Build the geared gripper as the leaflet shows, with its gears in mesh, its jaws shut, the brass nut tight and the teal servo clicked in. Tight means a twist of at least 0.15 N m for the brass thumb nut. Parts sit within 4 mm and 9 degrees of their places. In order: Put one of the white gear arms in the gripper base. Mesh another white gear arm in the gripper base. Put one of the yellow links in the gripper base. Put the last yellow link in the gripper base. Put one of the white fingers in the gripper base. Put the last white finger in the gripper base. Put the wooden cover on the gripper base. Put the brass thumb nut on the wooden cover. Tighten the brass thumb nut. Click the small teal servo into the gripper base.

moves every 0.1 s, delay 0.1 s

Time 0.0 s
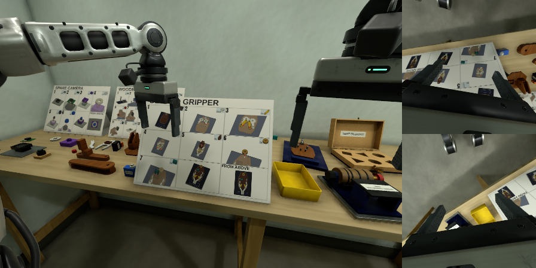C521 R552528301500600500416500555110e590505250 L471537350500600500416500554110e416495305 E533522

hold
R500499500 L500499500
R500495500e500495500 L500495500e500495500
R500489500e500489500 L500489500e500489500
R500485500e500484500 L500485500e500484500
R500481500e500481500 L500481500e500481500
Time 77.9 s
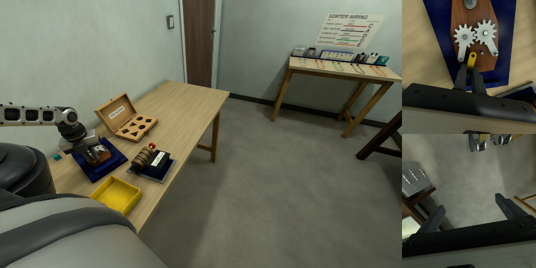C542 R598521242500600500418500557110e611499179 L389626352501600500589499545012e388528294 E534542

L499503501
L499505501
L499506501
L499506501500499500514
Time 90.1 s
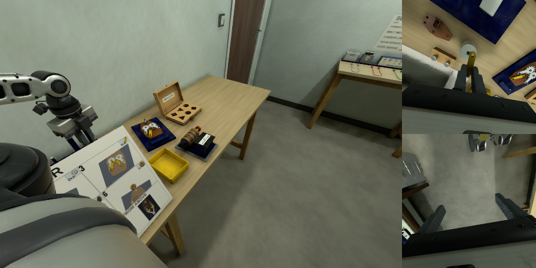C542 R598520241500600500418500557110e610499178 L404596344500600500531500595012e380520273 E534542

B552497450
B544498457
R499499499 B534499467
B523500478
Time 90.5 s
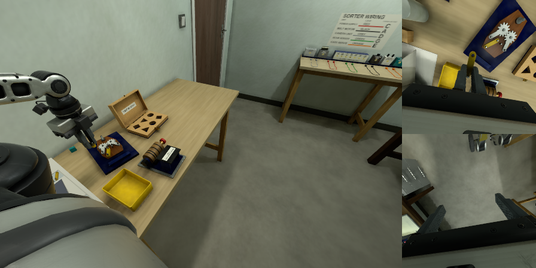C542 R598520242500600500418500557110e610499178 L404596344500600500531500595012e381520275 E534542

R499499499 B511500489
L498500498
hold
hold
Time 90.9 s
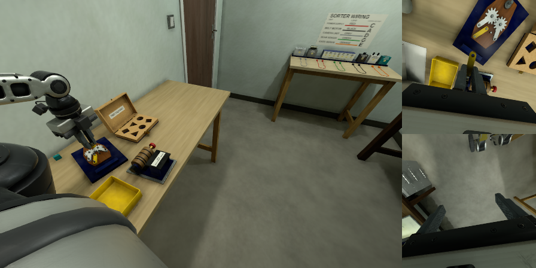C542 R598520242500600500418500557110e611498179 L404596344500600500531500595012e383520279 E534542

hold
hold
hold
L495500511
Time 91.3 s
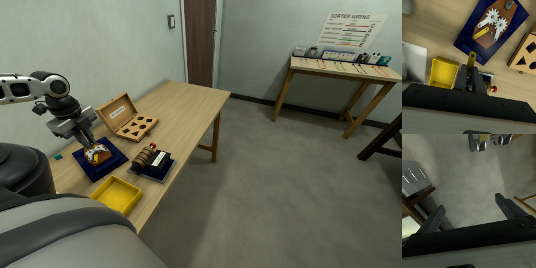C542 R598520242500600500418500557110e611498179 L404596344500600500531500595012e383520278 E534542

L489502524
L486510533
L485519535
L489532526
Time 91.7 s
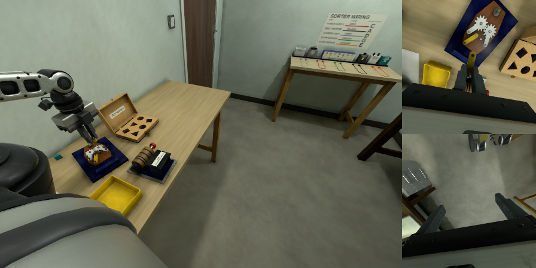C542 R598520242500600500418500557110e611498179 L399599355501600500531500595012e385522285 E534542

L494541515
L498541506
L499535502
L499527501
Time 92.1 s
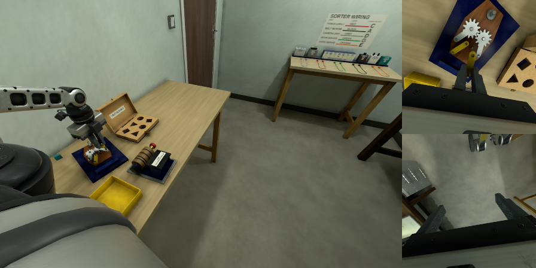C542 R598520242500600500418500557110e611498179 L397616360500600500531500595012e389527296 E534542

L500519500
L500510500
hold
hold
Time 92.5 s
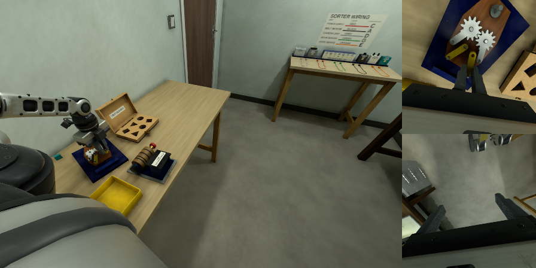C542 R598520242500600500418500557110e611498179 L397622361500600500531500595012e391529300 E534542

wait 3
L500500499
hold
L499500499
hold
hold
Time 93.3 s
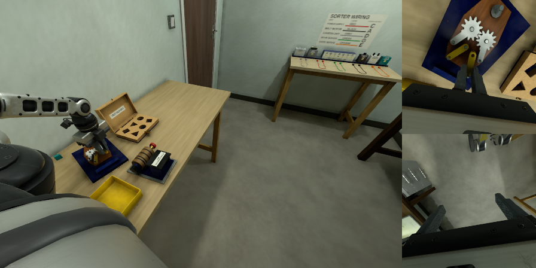C542 R598520242500600500418500557110e611498179 L397622360500600500531500595012e391529300 E534542

L500502500
L500504500
L500505500
L500504500
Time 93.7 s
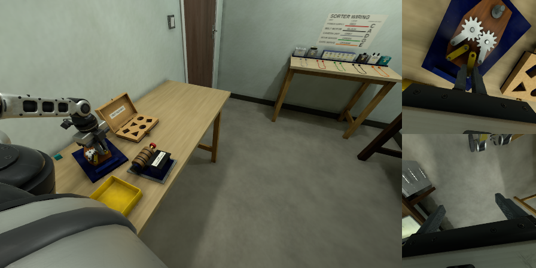C542 R598520242500600500418500557110e611498179 L397623360500600500531500595012e391529300 E534542

L500503500
L500502500
L500502500
hold
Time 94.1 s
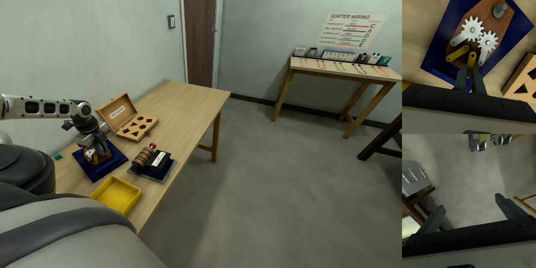C542 R598520242500600500418500557110e611498179 L397625360500600500530500595012e391529301 E534542

L501502500
hold
L501502500
L500502500
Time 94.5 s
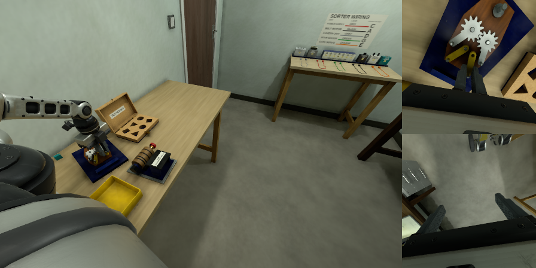C542 R598520242500600500418500557110e611498179 L397625360500600501531500595012e391529301 E534542

hold
L500501499500499500500
hold
hold
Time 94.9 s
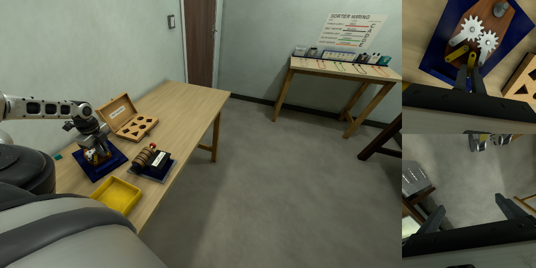C542 R598520242500600500418500557110e611498179 L397626360500600501530499595012e392530301 E534542

L500502499
L500504499
L500506499
L500506499499500500514
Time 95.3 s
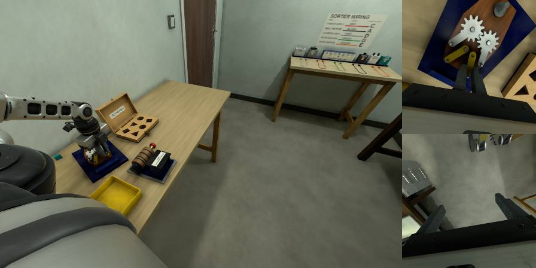C542 R598520242500600500418500557110e611498179 L397627360500600501530499595012e392530301 E534542

L499504499499500500506
hold
hold
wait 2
L501484500500497500500
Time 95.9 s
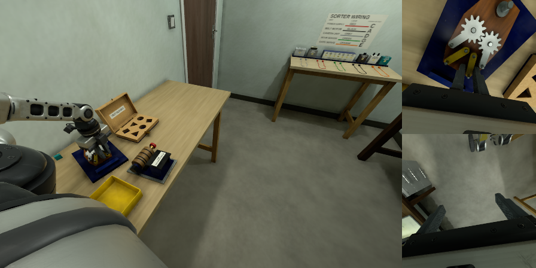C542 R598520242500600500418500557110e611498179 L396628360500600500530500595018e392530302 E534542

L501469500500491500500
L500464501501475500500
L500467501500460500482
L500471500500453500500e494497489
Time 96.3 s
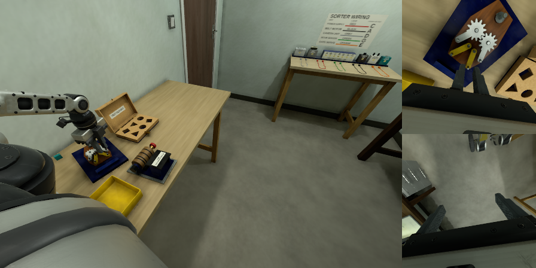C542 R598520242500600500418500557110e611498179 L397617360500600501512499599018e390527298 E534542

L500474500500452500500
L500476500500452499500
L500478500499452500500
L500478500499452500500
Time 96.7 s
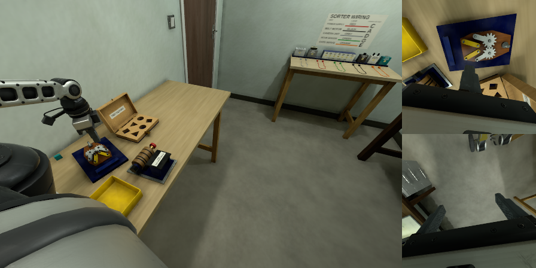C542 R598520242500600500418500557110e611498179 L397605360500600501444499583000e388525293 E534542

L500477500500452500500
L500475500500452500500
L500474502500453500500
L500471507500457500500
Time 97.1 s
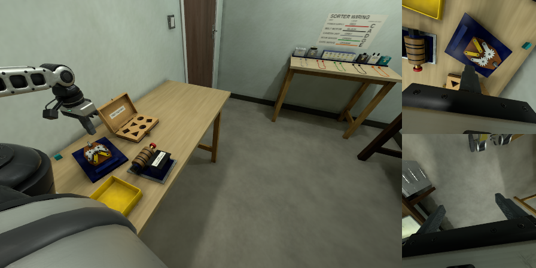C542 R598520242500600500418500557110e611498179 L397595360500600500403500524000e387523291 E534542

L500471511500465500500e502505506
L500482508500480500500
hold
hold
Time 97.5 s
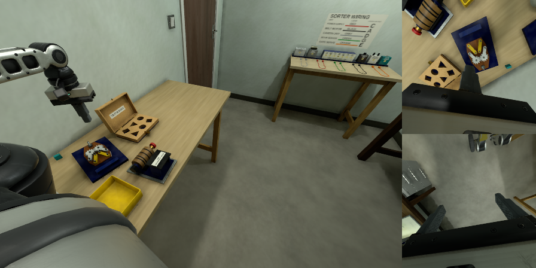C542 R598520242500600500418500557110e611498179 L397584364500600500403500474000e387524292 E534542

hold
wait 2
L500500500 B501500501
B505500502
B512500504
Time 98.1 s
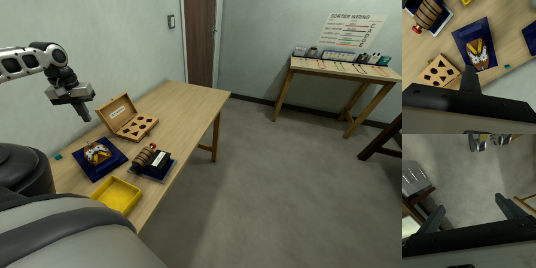C542 R598520242500600500418500557110e611498179 L397584364500600500403499474000e387524292 E534542

B519500507
B525500510
B531500511
B537501513
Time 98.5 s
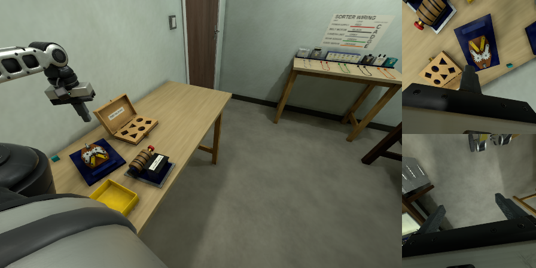C542 R598520242500600500418500557110e611498179 L397584364500600500403500474000e387524292 E534542

B543501515
B547501518
B552501519
B556501521
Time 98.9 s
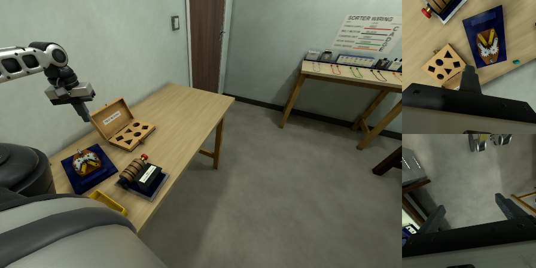C542 R598520242500600500418500557110e611498179 L397584364500600500403500474000e387524292 E534542

B560501522
B563501523
R500500501 B566501524
B569502525
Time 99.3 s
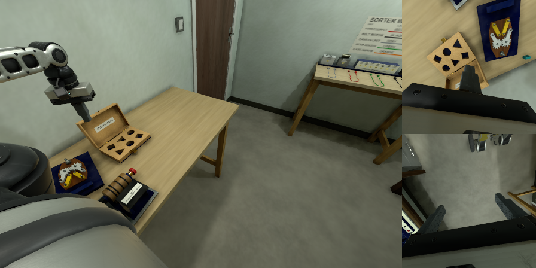C542 R598520242500600500418500557110e611498179 L397584364500600500403500474000e387524292 E534542

B571502526
B572502527
L499500500 B572502527
B572502526
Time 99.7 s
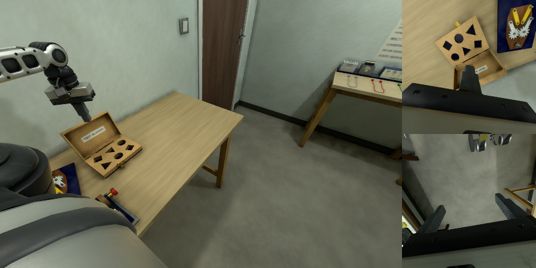C542 R598520242500600500418500557110e611498179 L397584364500600500403500474000e387524292 E534542

B571501526
B570501526
B569502526
B567502525
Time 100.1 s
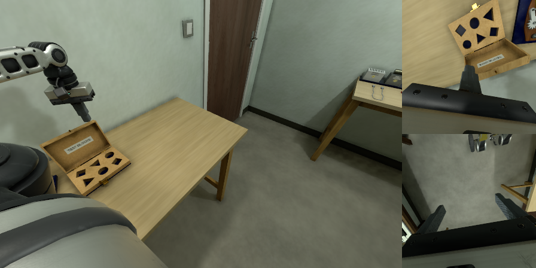C542 R598520242500600500418500557110e611498179 L397584364500600500403499474000e387524292 E534542

B564501523
B560501522
B557501521
B553501519
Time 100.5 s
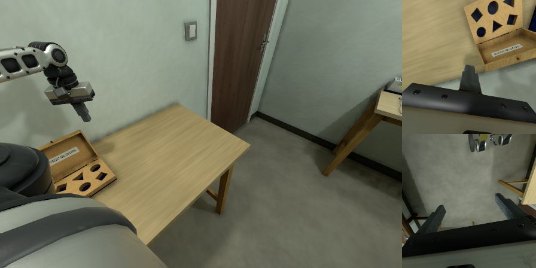C542 R598520242500600500418500557110e611498179 L397584364499600500403499474000e387524292 E534542

B548501517
R500500499 L501500500 B542501516
B537500514
B532500512
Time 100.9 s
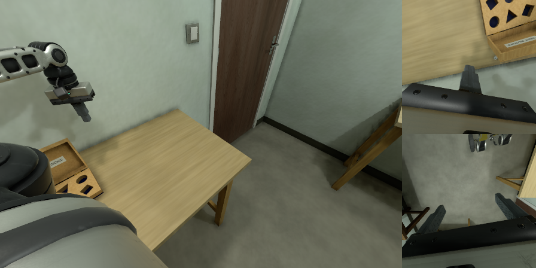C542 R598520242500600500418500557110e611498179 L397584364499600500403499474000e387524292 E534542

B526500510
B520500507
B513500505
B507500503
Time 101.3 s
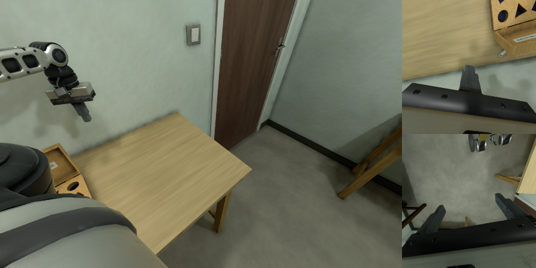C542 R598520242500600500418500557110e611498179 L397584364499600500403499474000e387524292 E534542

hold
hold
hold
hold
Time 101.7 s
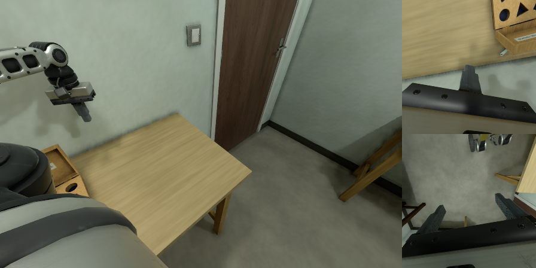C542 R598520242500600500418500557110e611498179 L397584364500600500403499474000e387524293 E534542

R500500500
hold
hold
L491515497496497507500
L482529494492494514500
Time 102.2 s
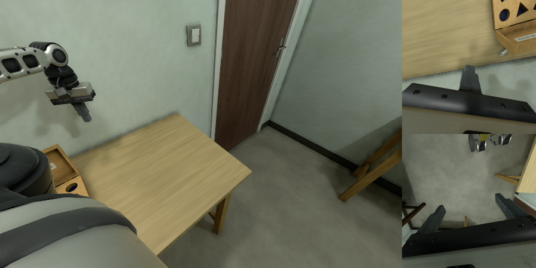C542 R598520242500600500418500557110e611498179 L397584364498600499404498473000e387524293 E534542

L479535493490494516500
L479534492490494516500
L479533492491493516500
L479533493491493516500
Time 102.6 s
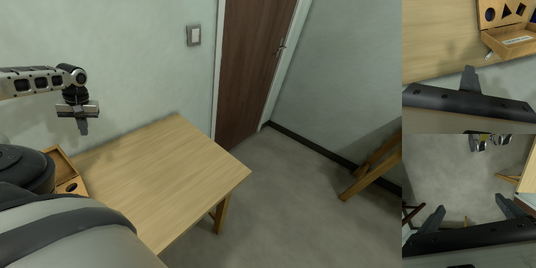C542 R598520242500600500418500557110e611498179 L387599360475595483410471466000e391526300 E534542

L479533493490494516500
L478532493491494515500
L476530491495496510500
L474526490
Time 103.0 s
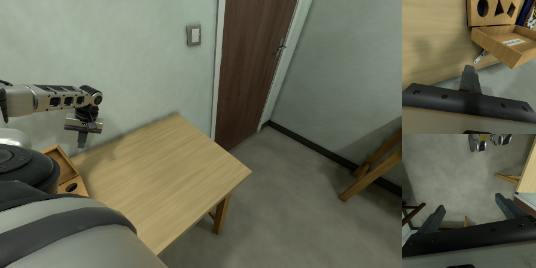C542 R598520242500600500418500557110e611498179 L378614357458584467423447464000e397534309 E534542

L475521492
L480517494
L485513496
L489509497
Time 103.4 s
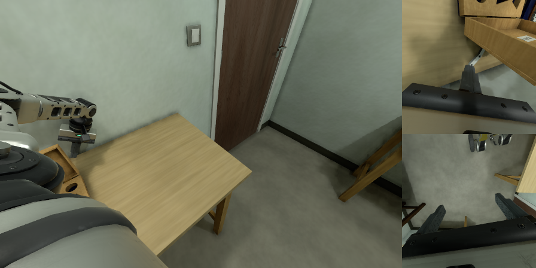C542 R598520242500600500418500557110e611498179 L368623354456584467424446464000e399538311 E534542

L495505498
hold
L500500500
hold
L499500500
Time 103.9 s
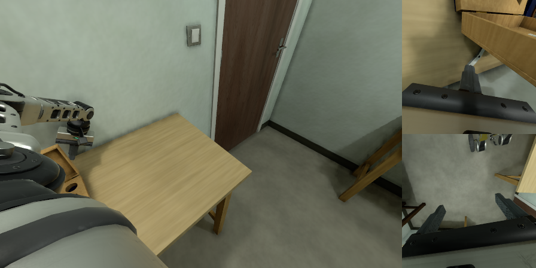C542 R598520242500600500418500557110e611498179 L366625353456584467424446464000e399539311 E534542

L496503497
L492506494
L489507492
L489507492
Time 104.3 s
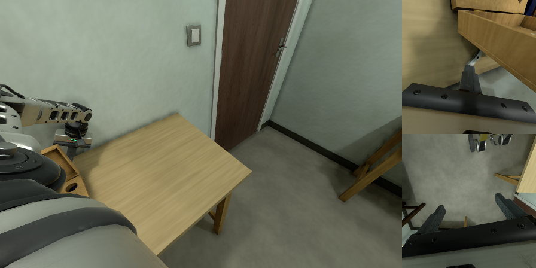C542 R598520242500600500418500557110e611498179 L363627351456584467424446464000e399539311 E534542

L490507492
L490507492
L494507495
L499507498
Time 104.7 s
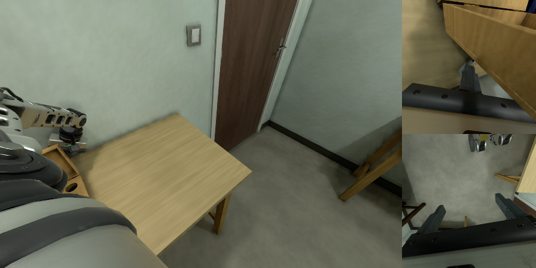C542 R598520242500600500418500557110e611498179 L359630348456584467424446464000e399540311 E534542

hold
L501504501
L507504504
L513504508
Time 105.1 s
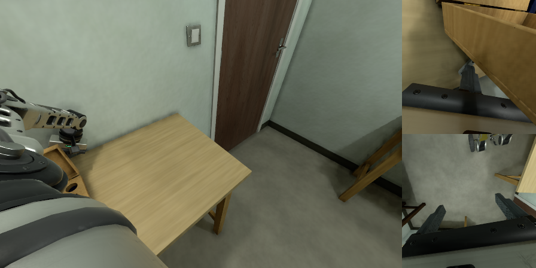C541 R598520242500600500418500557110e611498179 L359630348456583467424446464000e399540311 E534542

L517504511
L518504511
L518504510
L517504510
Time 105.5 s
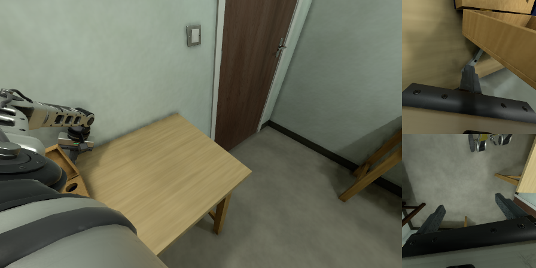C541 R598520242500600500418500557110e611498179 L364630352456583467425445464000e401542312 E534542

L517504511
L515502510
L516499509
L517499508
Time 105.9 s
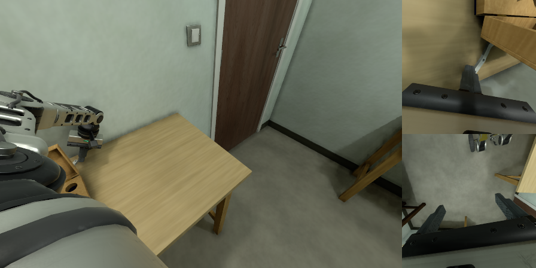C542 R598520242500600500418500557110e611498179 L372631356456584467424446464000e403544314 E534542

L517500508
L517500508499500500500
L518500508
L517500507
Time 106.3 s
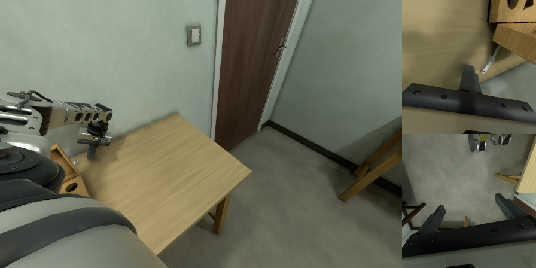C542 R598520242500600500418500557110e611498179 L379631359456584466424446464000e406546317 E534542

L517500507
L516500507e508500507
L517500508
L517500508
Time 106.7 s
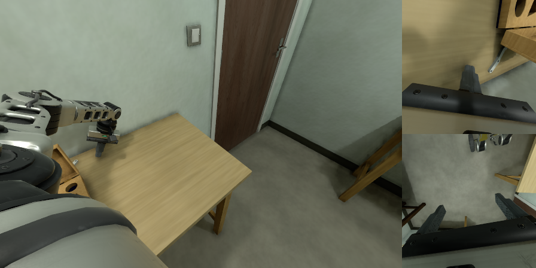C542 R598520242500600500418500557110e611498179 L387631363456583467424446464000e409546319 E534542

L517500507
L517500508
L517500508
L516500507
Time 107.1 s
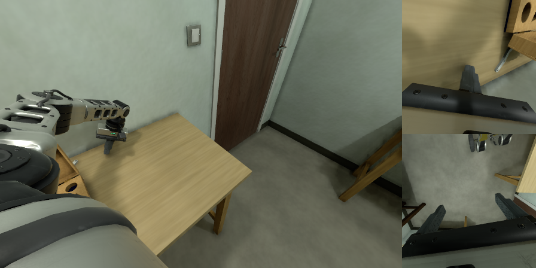C542 R598520242500600500418500557110e611498179 L394631366456584466424446464000e413548322 E534542

L510497504
L503493501501502499531
L498489500502510493500
L498488500502518487500
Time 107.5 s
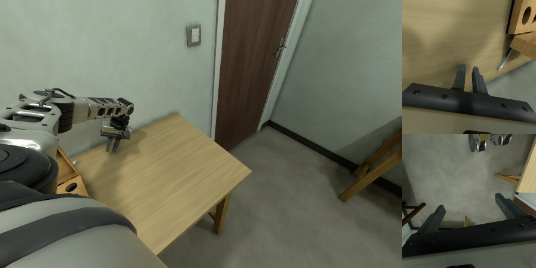C542 R598520242500600500418500557110e611498179 L398629368457585469422448466029e414548323 E534542

L499492500503522485500
L499497500503523485500
L499499500503523485500
L500500500503523484500
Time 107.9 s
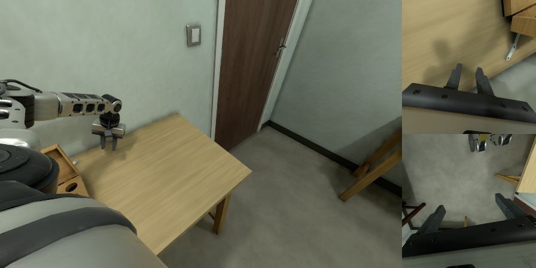C542 R598520242500600500418500557110e611498179 L397626368469594485405468494031e403540315 E534542

L500500499503523484500
L500499499503523485500
L500499499503523485500
L500499498503522486500
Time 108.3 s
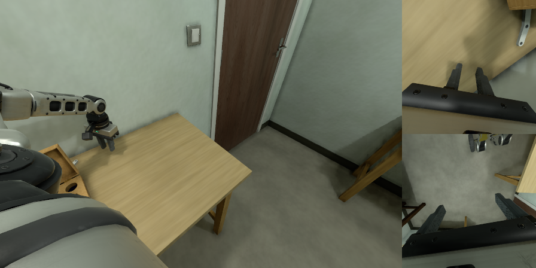C542 R598520242500600500418500557110e611498179 L397625367489599497404490527031e396534308 E534542

L500499499502513491500
hold
hold
hold
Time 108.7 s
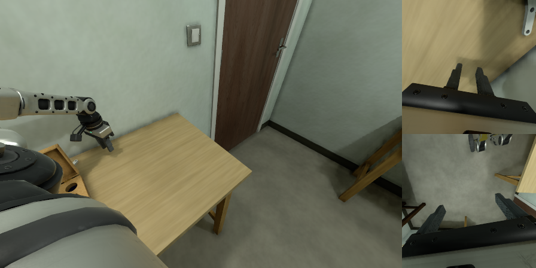C542 R598520242500600500418500557110e611498179 L397625367500600500409500542031e395532306 E534542

L489501494491508507525
L479502488483515514500
L476502487480517517500
L475501486480517518500
